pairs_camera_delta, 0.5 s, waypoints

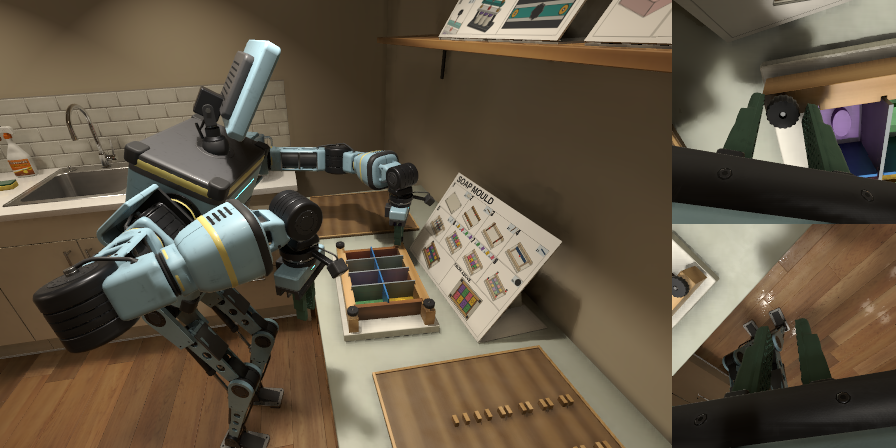R -59 166 674, 4 87 49, -38 47 -79, 22. L 200 43 1092, 5 87 50, -31 49 -82, 36. Base. Camera 674, -4 -87 -49

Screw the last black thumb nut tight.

R: rotation rx=+0.0 ry=+0.0 rz=+0.1 | L: position x=+0 y=+0 z=+0 rotation rx=-3.4 ry=-58.5 rz=-33.0 | base forward=+0 left=+0 turn_left=+0.0
